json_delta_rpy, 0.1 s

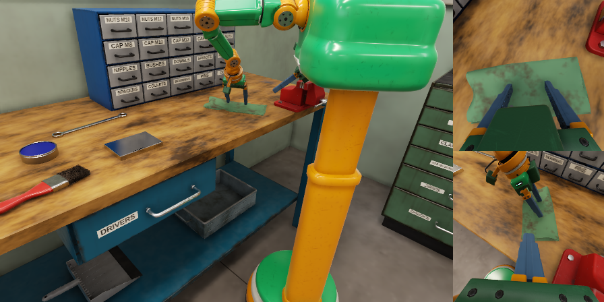R 237 145 987, 23 69 -68, 95 -30 1, 0. L 319 289 909, 52 -15 -84, -27 -96 1, 64. Camera -830 361 1293, 88 -3 -48, -1 -100 4

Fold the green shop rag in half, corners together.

{"right": {"grip": 0.01}, "left": {"position": {"x": 0.0, "y": -0.1, "z": -1.3}, "rotation": {"roll": -0.1, "pitch": -0.1, "yaw": 0.0}}}
